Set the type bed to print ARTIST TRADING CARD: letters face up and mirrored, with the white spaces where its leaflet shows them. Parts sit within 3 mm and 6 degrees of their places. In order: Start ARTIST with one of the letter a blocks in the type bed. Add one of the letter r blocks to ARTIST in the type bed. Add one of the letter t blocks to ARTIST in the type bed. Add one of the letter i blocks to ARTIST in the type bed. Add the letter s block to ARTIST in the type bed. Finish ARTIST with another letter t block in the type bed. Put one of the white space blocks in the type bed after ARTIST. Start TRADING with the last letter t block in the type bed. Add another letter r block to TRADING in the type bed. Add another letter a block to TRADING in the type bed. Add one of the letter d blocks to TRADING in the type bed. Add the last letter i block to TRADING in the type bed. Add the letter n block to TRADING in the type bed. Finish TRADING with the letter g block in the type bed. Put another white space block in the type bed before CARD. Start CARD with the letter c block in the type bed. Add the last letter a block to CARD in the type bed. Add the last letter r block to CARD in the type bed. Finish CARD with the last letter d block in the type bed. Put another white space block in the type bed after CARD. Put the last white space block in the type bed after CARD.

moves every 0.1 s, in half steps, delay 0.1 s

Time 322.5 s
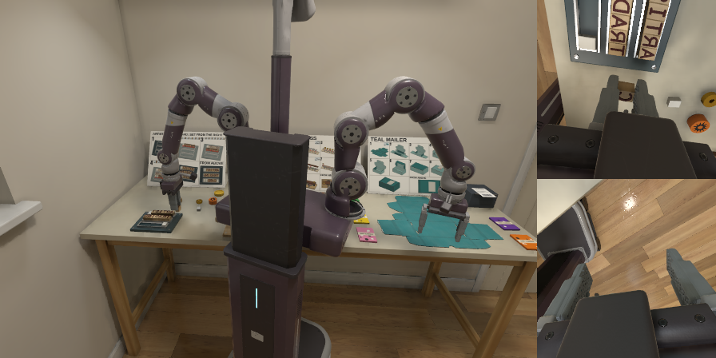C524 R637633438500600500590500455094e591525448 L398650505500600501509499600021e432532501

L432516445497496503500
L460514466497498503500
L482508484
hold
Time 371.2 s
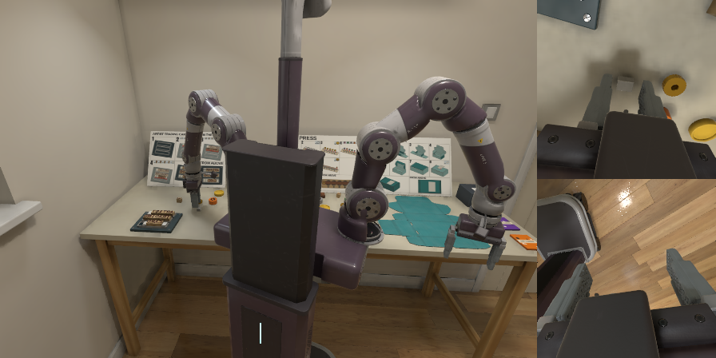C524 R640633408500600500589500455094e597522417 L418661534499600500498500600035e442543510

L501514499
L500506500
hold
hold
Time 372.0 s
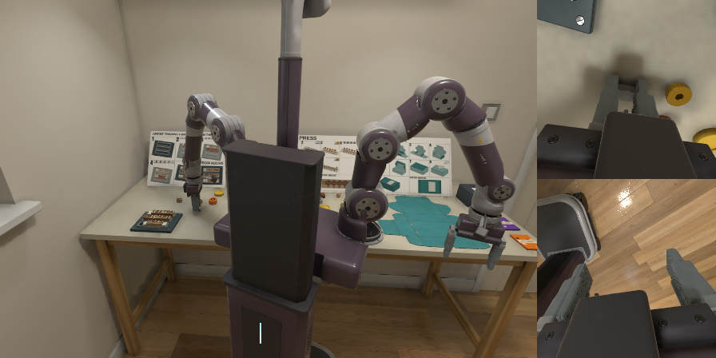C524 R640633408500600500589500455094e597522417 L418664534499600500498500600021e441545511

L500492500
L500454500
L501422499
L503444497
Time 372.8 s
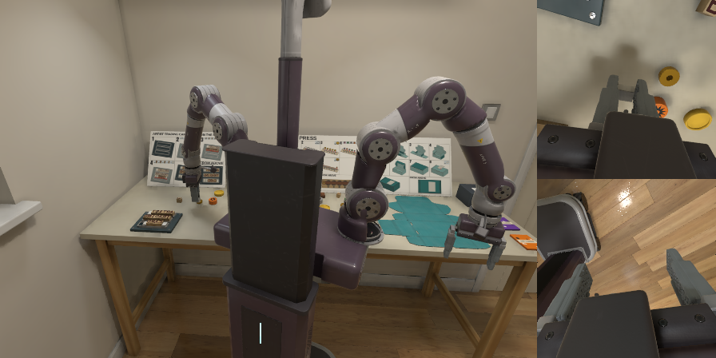C524 R640633408500600500589500455094e597522417 L418653534499600500498500600021e445537507

hold
L490490490
L474482481
L453486467500502500500
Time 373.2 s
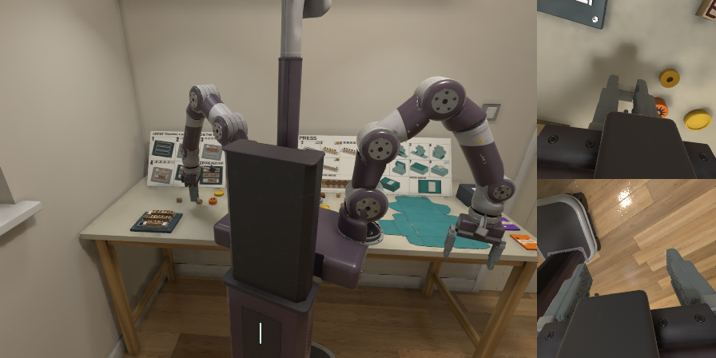C524 R640633408500600500589500455094e597522417 L416651532499600500498500600021e444536505

L434494453500504500500
L421500442500504500500
L413500436499504501500
L409498435499504501500
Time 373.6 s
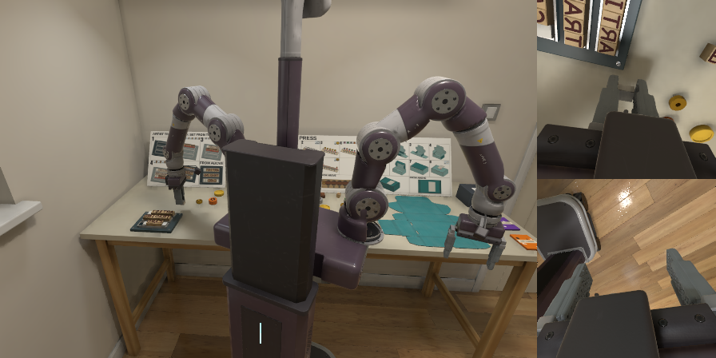C524 R640633408500600500589500455094e597522417 L399651520500600501501499600021e435538497

L410498436499504501500
L410500436499504501500
L412500435499504501500
L421508442498504504500
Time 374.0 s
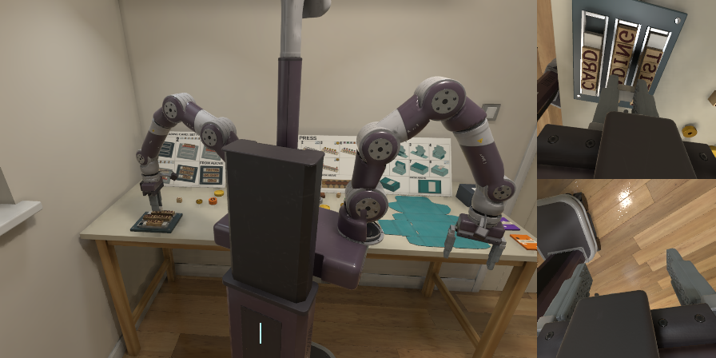C524 R640633408500600500589500455094e597522417 L379651506501600500504500600021e424544488

L429516451498504504500
L450518464
L471512481499502501500
L489504491
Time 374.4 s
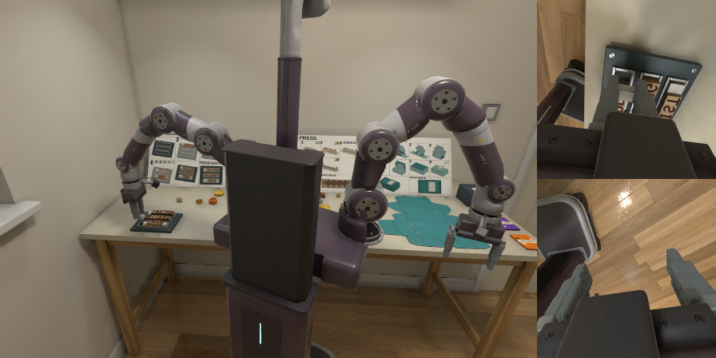C524 R640633407500600500589500455094e597522417 L368654498500600500507500600021e418550484

L499500499
hold
hold
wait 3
L503498500
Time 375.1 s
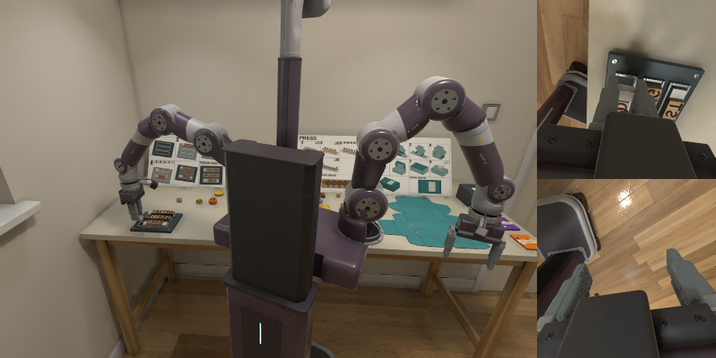C524 R640633408500600500589500455094e597522417 L367654498499600499507501600021e418551484

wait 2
L501508501
L501518501
L503518500
L503512500
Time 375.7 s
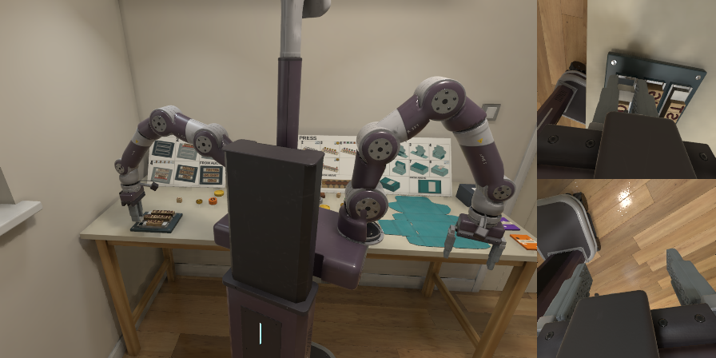C524 R640633408500600500589500455094e597522417 L367657498500600499507501600021e417552485

L506508500
L506504500
L506504500
L503508500
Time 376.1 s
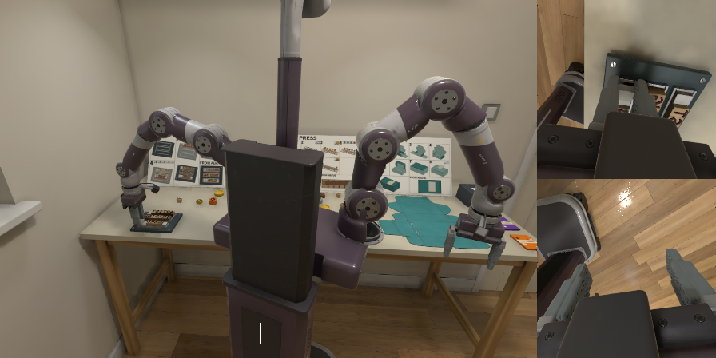C524 R640633408500600500589500455094e597522417 L368659498499600499507501600021e416553485

L501510501
L500508500
L500504500
hold
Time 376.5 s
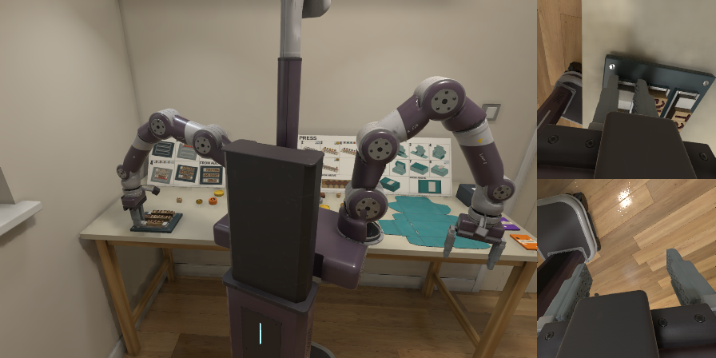C524 R640633408500600500589500455094e597522417 L368661498499600499507501600021e416555485

hold
hold
L503498500500500500514
L503498500500500500504
L501486501
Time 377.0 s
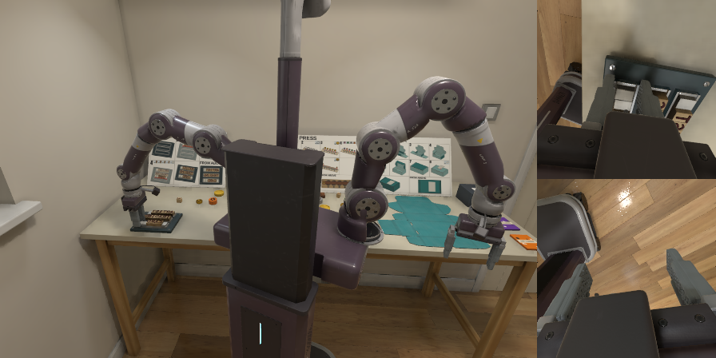C524 R640633408500600500589500455094e597522417 L368661498499600499507501600027e416555485

L500462500
L507454502
L520462506
L539458515
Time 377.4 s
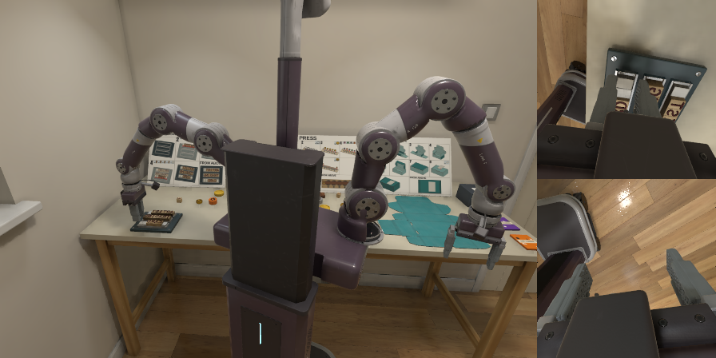C524 R640633407500600500589500455094e597522417 L370653498499600500507501600025e419549485

L561442525
L575430528500500500540
L578428528501500499540
L566440523500500497540
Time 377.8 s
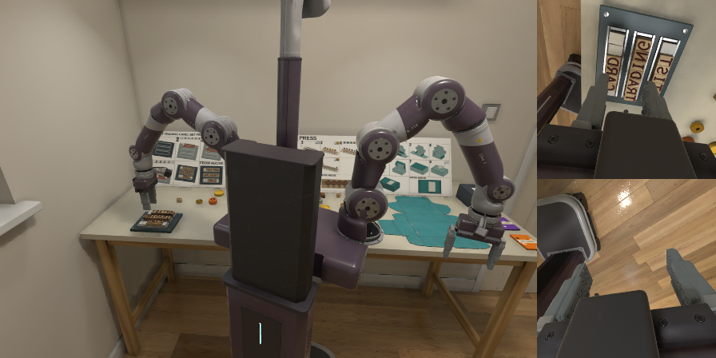C524 R640633408500600500589500455094e597522417 L384640504498600500507500600065e432534486

L542460516500500497529
L522480509
hold
hold
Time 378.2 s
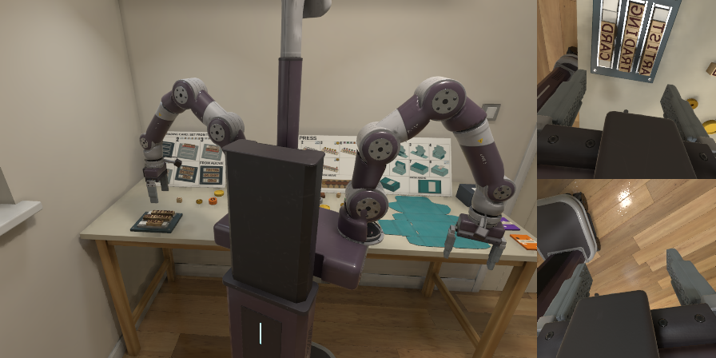C524 R640633408500600500589500455094e597522417 L390634506499600500507500600094e438530486

hold
hold
hold
hold
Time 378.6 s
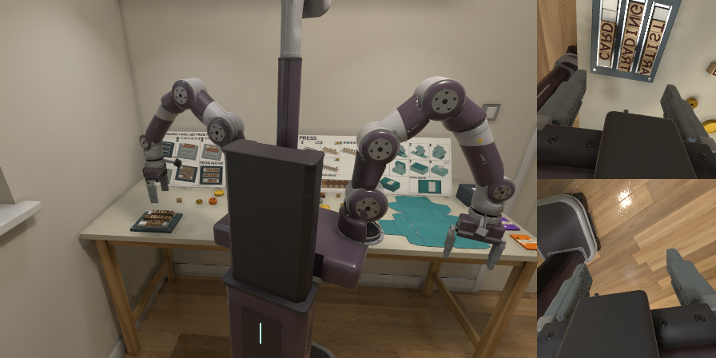C524 R640633408500600500589500455094e597522417 L390634506499600500507500600094e438530486

hold
hold
hold
hold
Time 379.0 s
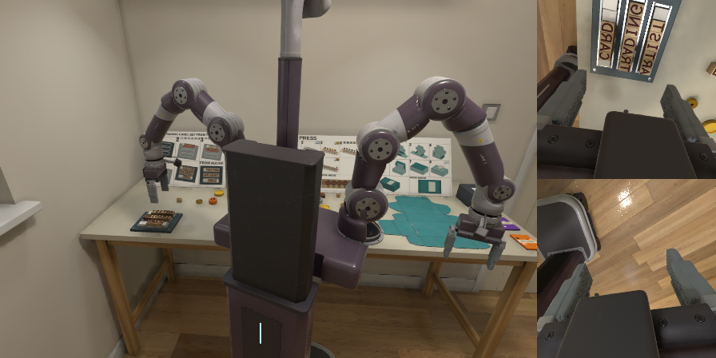C524 R640633408500600500589500455094e597522417 L390634506499600500507500600094e437530486

done
